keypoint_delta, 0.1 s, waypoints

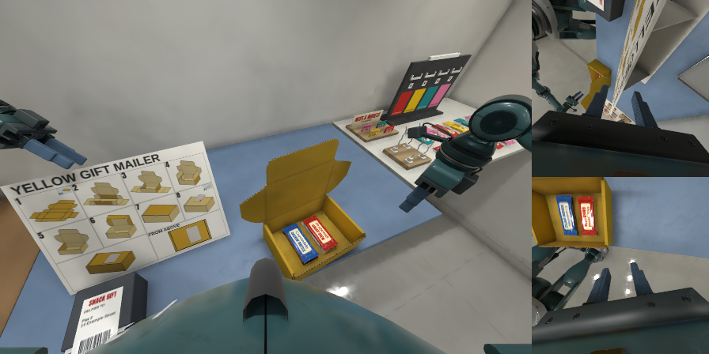R 331 348 269, -14 99 0, 76 11 64, 36. L -436 276 329, 70 70 -13, -35 49 80, 42. Base. Head 0 45. Camera 561, 0 71 71, 100 0 0

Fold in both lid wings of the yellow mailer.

R500500500500501500501500500 L536460456500500500500500500 B500500500 E499500
